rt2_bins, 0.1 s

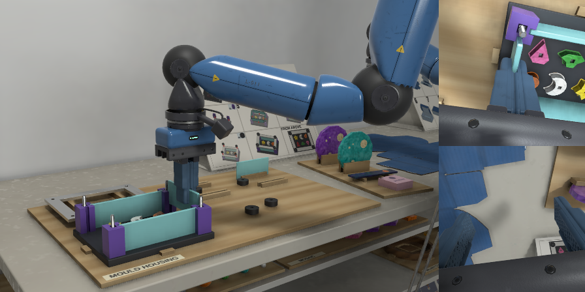R 485 -272 141, 0 0 -100, 0 100 0, 94. L 367 472 73, 0 0 -100, 5 100 0, 4. Base. Camera -318 960 345, 76 -62 -21, -63 -77 1

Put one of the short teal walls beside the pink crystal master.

0 128 128 128 128 128 128 0 128 128 124 128 128 128 255 128 128 128
